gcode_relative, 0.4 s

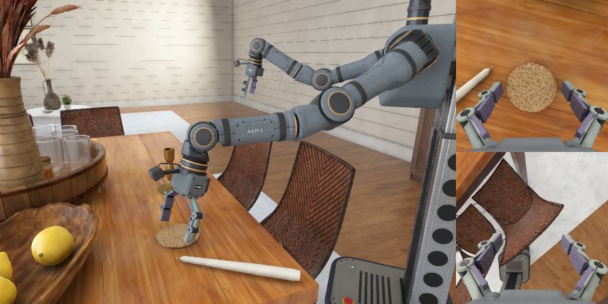R 698 -216 218, 23 0 -97, 0 -100 0, 106. L 545 686 17, 17 30 -94, 87 -50 0, 106. Camera 179 1232 409, 38 -88 -30, -92 -39 0

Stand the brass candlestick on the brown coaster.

T1 G91 G1 X0.0 Y-0.1 Z0.0
T2 G91 G1 X32.2 Y-50.4 Z57.2 A-0.2 B0.1 C-7.3 S97.9
